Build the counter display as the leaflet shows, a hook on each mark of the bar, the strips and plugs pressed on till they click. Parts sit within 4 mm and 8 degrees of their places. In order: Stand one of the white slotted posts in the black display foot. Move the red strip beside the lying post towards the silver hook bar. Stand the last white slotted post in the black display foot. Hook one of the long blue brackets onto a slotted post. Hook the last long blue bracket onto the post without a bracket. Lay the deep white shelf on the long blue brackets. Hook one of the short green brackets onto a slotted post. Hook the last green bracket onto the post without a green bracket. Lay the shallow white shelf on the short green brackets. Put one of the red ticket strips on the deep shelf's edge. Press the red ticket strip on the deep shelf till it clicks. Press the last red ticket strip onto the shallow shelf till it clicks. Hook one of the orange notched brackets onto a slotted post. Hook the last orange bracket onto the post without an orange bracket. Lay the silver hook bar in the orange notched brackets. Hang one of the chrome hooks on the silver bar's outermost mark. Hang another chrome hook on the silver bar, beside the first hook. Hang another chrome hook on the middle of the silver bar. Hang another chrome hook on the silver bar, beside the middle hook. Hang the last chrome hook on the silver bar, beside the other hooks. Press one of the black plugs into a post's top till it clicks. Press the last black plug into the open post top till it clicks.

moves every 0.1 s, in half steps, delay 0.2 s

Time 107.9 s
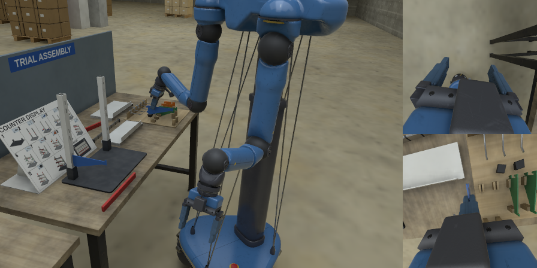C525 R435671695469595509525500597002e503636630 L507672438480594472412496548094e562637518

R473494392
R471498394
R467500395
R465498395
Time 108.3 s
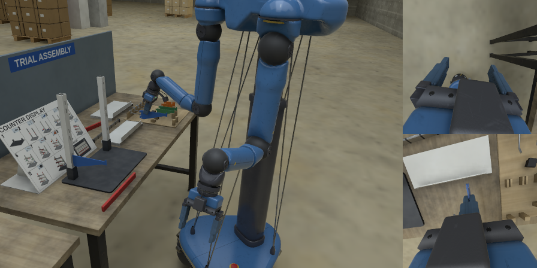C525 R429670671469595509525499597002e510637621 L507672438480594472412496548094e562637518

R467494393
R469494393
R471494395
R469492395
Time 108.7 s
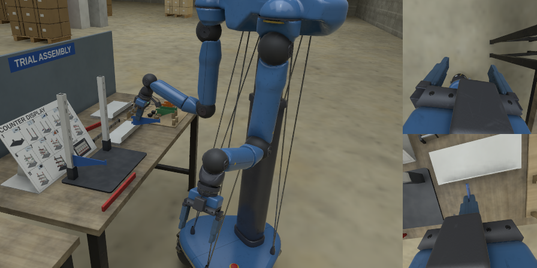C525 R421669645469595509525499597002e514637618 L507672438480594472412496548094e562637518

R468492399
R474494416
R484496437
R490498466
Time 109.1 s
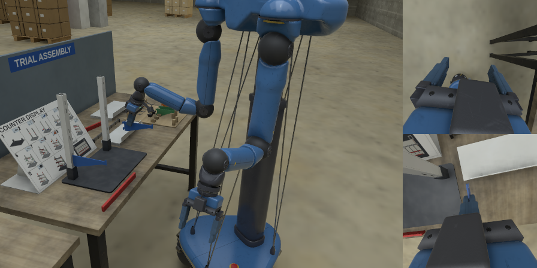C525 R415668623469595509525499597002e509637619 L507672438480594472412496548094e562637518

hold
R500498500
hold
R498500498
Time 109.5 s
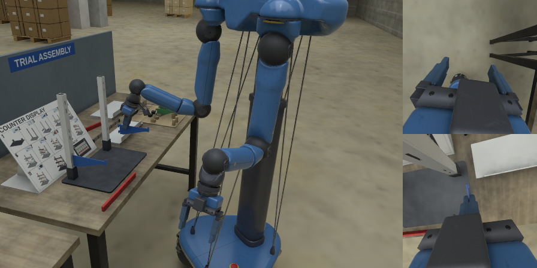C525 R413668617469595508525500597002e508637618 L507672438480594472412496548094e562637518

R484504484500498500500
R469506472500494500500
R462504465500492500500
R462504465500492500500
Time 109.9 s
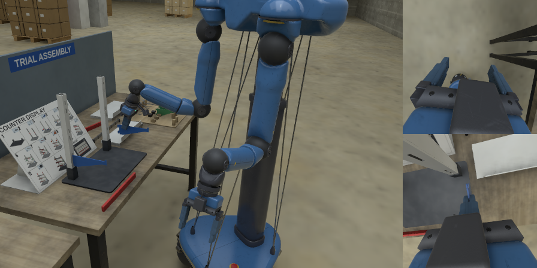C525 R412668615468595508524500597002e507637618 L507672438480594472412496548094e562637518

R467502478
R473500491
R482498500
R490498503
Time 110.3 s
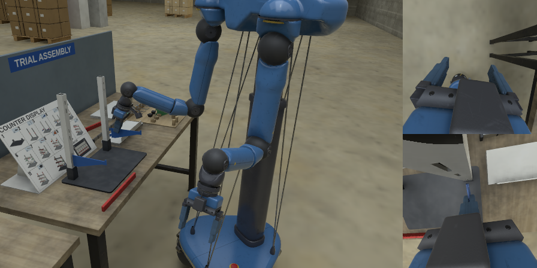C525 R404669609468595507520500598002e499636617 L507672438480594472412496548094e562637518

R489498505
hold
R489500507500500502500
hold
